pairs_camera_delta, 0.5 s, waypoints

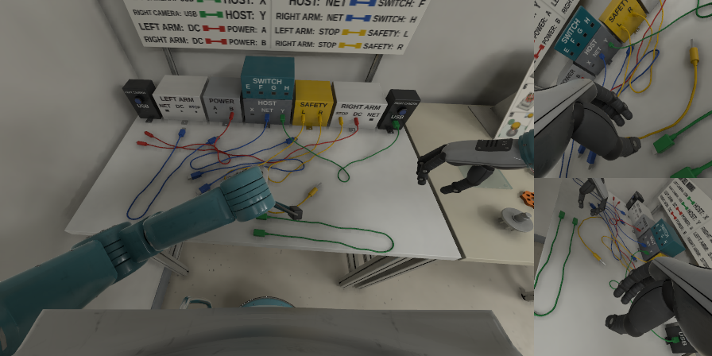R 360 11 448, 0 57 82, -77 -53 36, 28, tips 15 25 125, 24 68 125, 7 69 126. L -27 49 542, -9 56 82, -5 82 -57, 28, tips 15 -25 124, 24 -68 126, 6 -68 125. Base. Head 0 55. Camera 547, 0 -57 -82

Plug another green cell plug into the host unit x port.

R: position x=-1 y=-1 z=+1 rotation rx=-0.1 ry=+0.1 rz=-0.3 grip=-1 thumb thumb_x=+0 thumb_y=+0 thumb_z=+0 index index_x=+0 index_y=+0 index_z=+0 middle middle_x=+0 middle_y=+0 middle_z=+0 | L: position x=-1 y=-1 z=+1 rotation rx=+0.0 ry=+0.7 rz=+0.6 thumb thumb_x=+0 thumb_y=+0 thumb_z=+0 index index_x=-1 index_y=+0 index_z=+0 middle middle_x=+1 middle_y=+0 middle_z=+0 | base forward=-23 left=+8 turn_left=-4.2 | head pan=+0.2 tilt=-0.1
